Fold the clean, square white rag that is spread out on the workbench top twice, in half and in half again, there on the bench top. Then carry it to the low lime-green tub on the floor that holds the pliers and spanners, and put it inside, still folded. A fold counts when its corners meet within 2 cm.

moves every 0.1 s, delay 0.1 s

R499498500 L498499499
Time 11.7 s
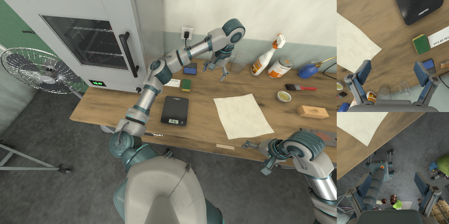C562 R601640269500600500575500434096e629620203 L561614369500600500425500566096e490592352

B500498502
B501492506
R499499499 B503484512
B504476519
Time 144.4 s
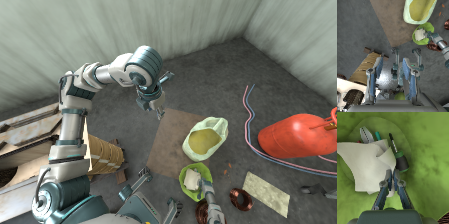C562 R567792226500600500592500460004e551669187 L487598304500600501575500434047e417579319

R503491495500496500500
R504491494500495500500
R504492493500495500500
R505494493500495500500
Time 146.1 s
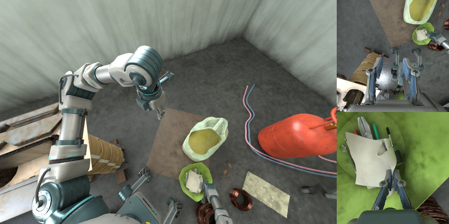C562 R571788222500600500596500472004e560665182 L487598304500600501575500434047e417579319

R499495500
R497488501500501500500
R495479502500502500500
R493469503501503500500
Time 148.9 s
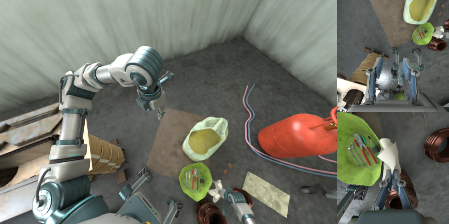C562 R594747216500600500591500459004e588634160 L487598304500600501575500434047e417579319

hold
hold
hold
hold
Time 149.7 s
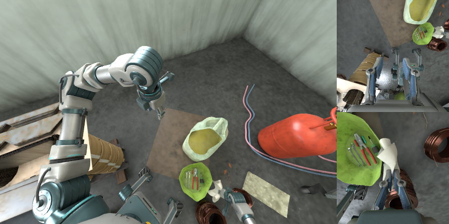C562 R594747216500600500591500459004e588634160 L487598304500600501575500434047e417579319

hold
hold
R501508500
R501518501
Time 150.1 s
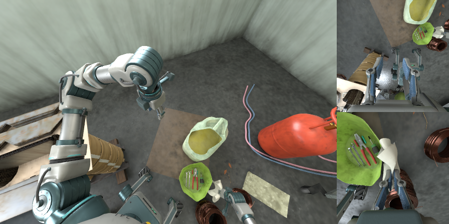C562 R594747216500600500591500459004e588634160 L487598304500600501575500434047e417579319

R491522505
R479519509500501499500
R471514513
R469511514500500500500
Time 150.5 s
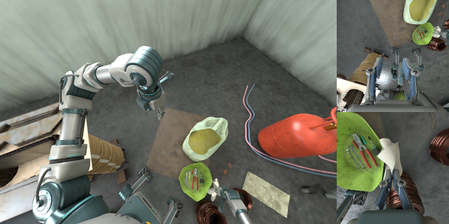C562 R590756218500600500591500459004e584641165 L487598304500600501575500434047e417579319

R468510514
R467511513
R469514512
R471517511
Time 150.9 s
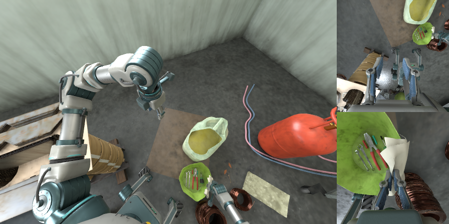C562 R576762224500600500591500459004e580646172 L487598304500600501575500434047e417579319

R472518512
R473519511
R475521510
R475524510
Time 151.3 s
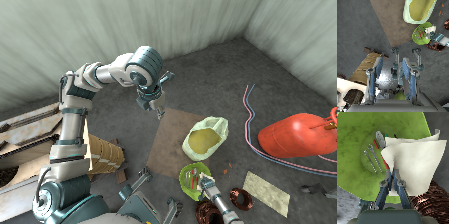C562 R564771229500600500591500459004e572654179 L487598304500600501575500434047e417579319

R476524509
R476523509
R476521508
R475518508
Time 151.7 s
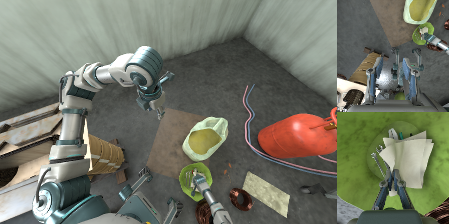C562 R553783233500600500591500459004e560663186 L487598304500600501575500434047e417579319

R479513507
R483508506
R491503504
hold
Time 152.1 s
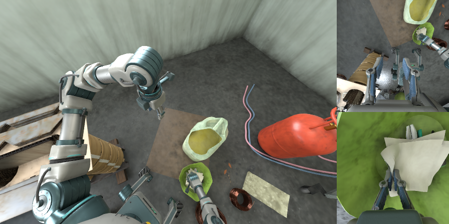C562 R545790237500600500591500459004e548669192 L487598304500600501575500434047e417579319

hold
hold
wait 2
R501497499
hold
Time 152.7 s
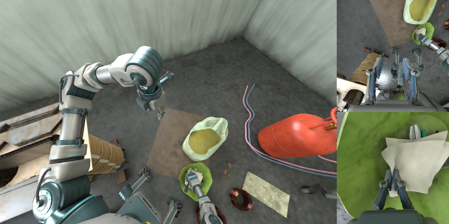C562 R544790237500600500591500459004e547669192 L487598304500600501575500434047e417579319

hold
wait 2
R501498500
R504498501
R508499502
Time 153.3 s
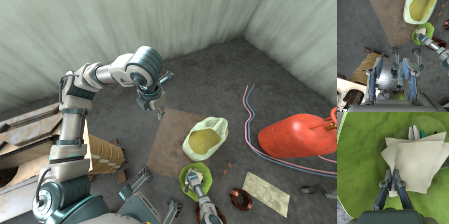C562 R545790237500600500591500459004e547669192 L487598304500600501575500434047e417579319

R511500504
R513499504
R514498504
R513498503
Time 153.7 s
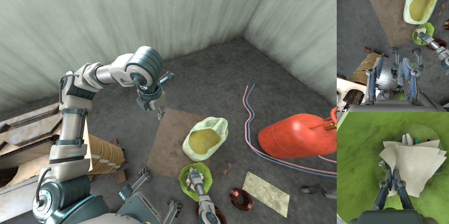C562 R550791239500600500591500459004e544670194 L487598304500600501575500434047e417579319

R511498502
R508498500e483502510
R505497499
hold
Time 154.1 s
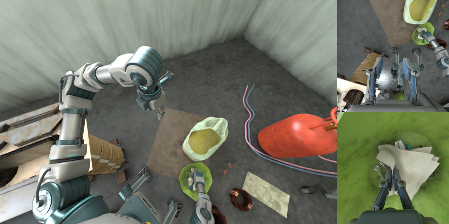C562 R555792240500600500591500459004e537671198 L487598304500600501575500434047e417579319

hold
hold
hold
R499496499500500500512
R498495498500500500524
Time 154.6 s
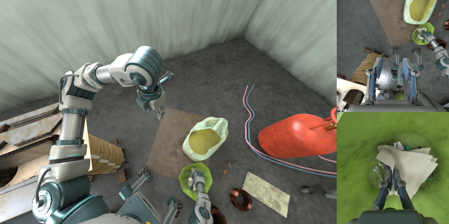C562 R555792240500600500591500459004e536671199 L487598304500600501575500434047e417579319

R497494498
R498492498500500500508
R498485499
R499479497500502500503
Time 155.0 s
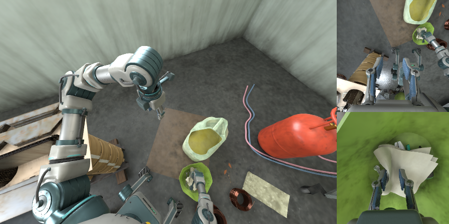C562 R554791240500600500591500459029e541670197 L487598304500600501575500434047e417579319

R499476496501509500500
R498477495501517500500
R498478494500524500500
R497480493500529501504
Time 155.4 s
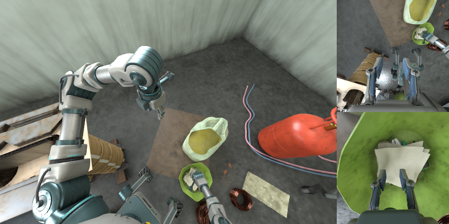C562 R554782239501600501585499447032e557663191 L487598304500600501575500434047e417579319

R497485494500531501500
R498491496500532500500
R497495496500532500500
R497496496500531501503
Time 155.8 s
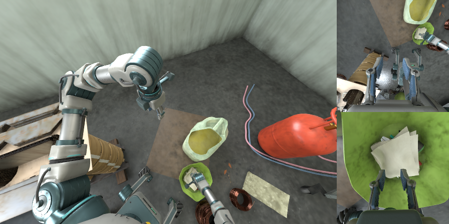C562 R553776237501600500552500415036e563661186 L487598304500600501575500434047e417579319

R497497495500532501500
R497498495500532500500
R497498496501531500500
R497499495500531500503
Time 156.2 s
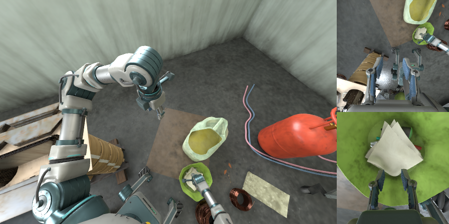C562 R552776235500600500506500400039e563662182 L487598304500600501575500434047e417579319

R498500495500532500500
R497501496500531500500
R497501496501531500500
R497501496501531500500
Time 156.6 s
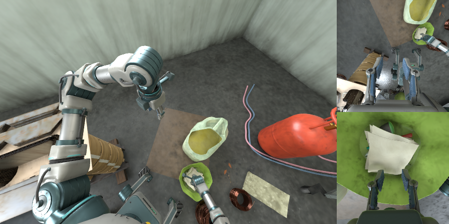C562 R550776233500600500459500409042e562665178 L487598304500600501575500434047e417579319

R497501495500531500500
R497502495500530500503
R497502495500527500500
R498502497500523499500
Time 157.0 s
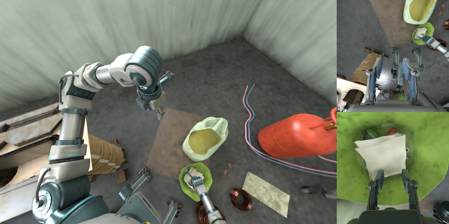C562 R549777232500600500422500438043e559668174 L487598304500600501575500434047e417579319

R498501498500518499500
R498500498501514500500
hold
R499499499500502500500
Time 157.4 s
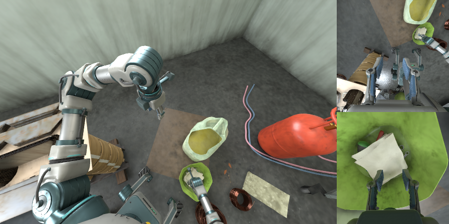C562 R548779231500600500407500463045e557670172 L487598304500600501575500434047e417579319

hold
R500498500
R500499500500500500503
R498500500501505500500
